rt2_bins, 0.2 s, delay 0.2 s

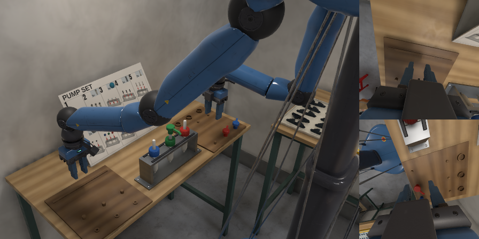R 404 -156 946, -1 0 -100, 99 -10 -1, 48. L 573 395 887, 0 0 -100, 0 -100 0, 30. Base. Camera -261 859 1710, 53 -64 -55, -76 -65 2

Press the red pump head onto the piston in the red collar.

0 122 114 116 129 128 155 124 128 128 128 128 128 128 175 128 128 128
